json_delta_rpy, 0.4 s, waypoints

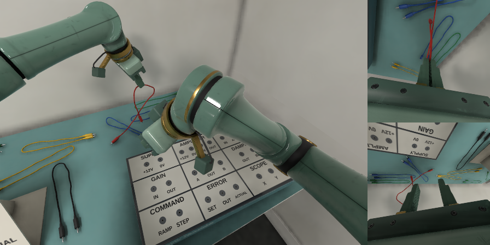R 449 30 232, 43 44 -79, -71 70 0, 40. L 702 81 224, 29 -20 -94, 82 56 14, 2. Base. Head -7 45. Camera 200 -10 525, 70 -9 -71, -12 -99 0

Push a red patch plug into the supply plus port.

{"right": {"position": {"x": 4.3, "y": 2.2, "z": -0.1}, "rotation": {"roll": 0.0, "pitch": 0.1, "yaw": 0.4}}, "left": {"position": {"x": -39.6, "y": 5.0, "z": 90.5}, "rotation": {"roll": 7.1, "pitch": -2.9, "yaw": -8.5}, "grip": 0.00}, "base": {"forward": 0.1, "left": -0.1, "turn_left": 0.0}}
